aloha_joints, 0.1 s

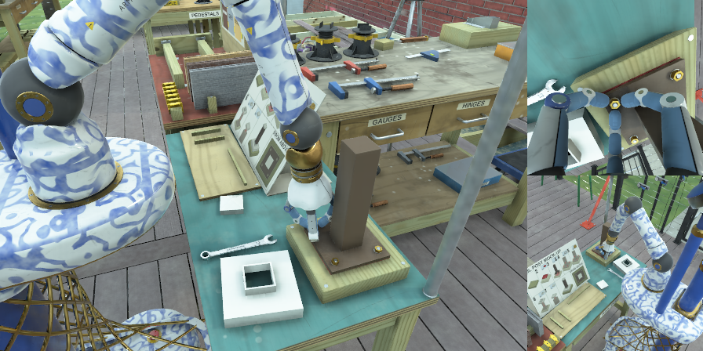R joints 4 46 -12 115 43 14 0, 496 -109 813, 16 -2 -99, 59 -80 12, 20, tips 0 -18 132, 16 9 133, -15 9 133. Torso joints 580. Base. Camera 224 -611 1349, 25 78 -57, 95 -31 -2
[0.077, 0.799, -0.211, 2.009, 0.742, 0.241, 0.003, 0.14, 0.000, -0.018, 0.132, 0.016, 0.009, 0.133, -0.015, 0.009, 0.133, 0.580, 0.000, 0.000, 0.000]

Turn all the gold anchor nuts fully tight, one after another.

[-0.051, 0.829, -0.328, 1.982, 0.710, 0.296, 0.091, 0.12, 0.000, -0.015, 0.132, 0.014, 0.008, 0.133, -0.013, 0.008, 0.133, 0.580, 0.000, 0.000, 0.000]
